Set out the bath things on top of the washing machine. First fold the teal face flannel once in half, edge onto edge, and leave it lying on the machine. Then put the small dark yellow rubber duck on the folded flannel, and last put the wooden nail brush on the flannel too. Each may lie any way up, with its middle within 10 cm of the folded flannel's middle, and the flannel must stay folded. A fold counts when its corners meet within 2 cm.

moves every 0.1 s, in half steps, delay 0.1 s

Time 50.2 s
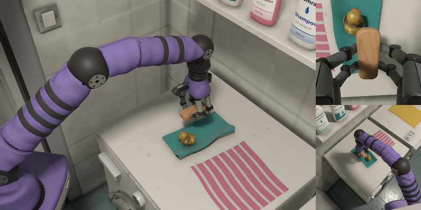C545 R534712449499600500443500582030t519477646i518524646m482523646r482476646e461632407

R564558513500494497500
R539562508
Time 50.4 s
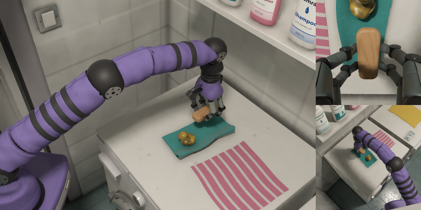C545 R542717451499600499438500579030t519477646i518524646m482523646r482476646e469644411

R519556505
R508540503
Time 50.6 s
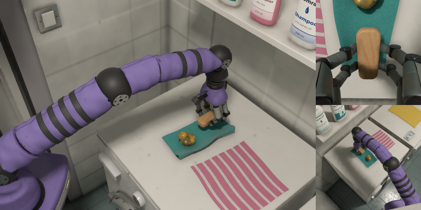C545 R546724452500600499438500579030t519477646i518524646m482523646r482476646e473652413

R502526501
R500512500
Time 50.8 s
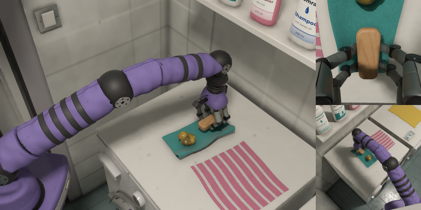C545 R547728452500600500438500579030t519477646i518524646m482523646r482476646e474654413

R501502498
hold
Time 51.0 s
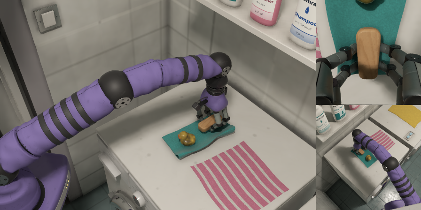C545 R547729452500600500438500579030t519477646i518524646m482523646r482476646e474654413

hold
R499500502t500510497i500486496m500486496r500514496
Rt500503499i500495499m500495499r500505499
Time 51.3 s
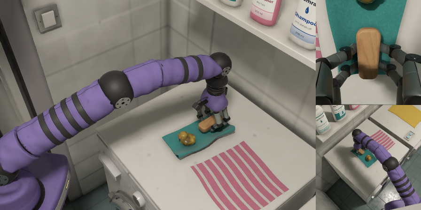C545 R547729452500600500438500579030t519477646i518524646m482523646r482476646e474654413

Rt500499500i500501500m500501500r500499500
Rt500499500i500501500m500501500r500499500
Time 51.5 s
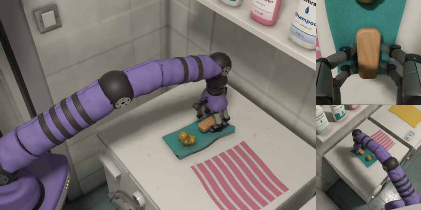C545 R547730452500600500438500579033t519476646i518525647m482524646r482475646e474654413

Rt500498500i500502500m500502500r500498500
Rt500498500i500502500m500502500r500498500
Rt500494500i500505500m500506500r500495500
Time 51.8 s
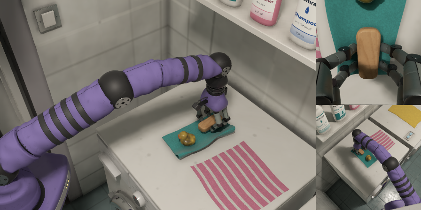C545 R547730452500600500438500579035t519475646i518526647m482525646r482474647e474654413

Rt500489500i500510500m500511500r500489500
Rt500485500i500515500m500515500r500485500
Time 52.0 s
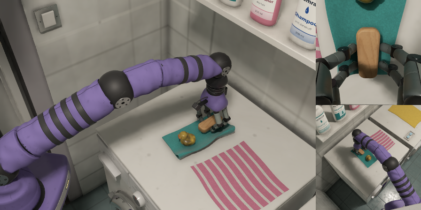C545 R547730452500600500438500579037t519474646i518527647m482526646r482473647e474654413

Rt500488500m500513500
Rm500508500
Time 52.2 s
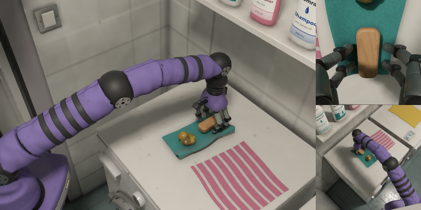C545 R547730452500600500438500579050t519467646i518533647m482532647r482467647e474654413

hold
R500498500
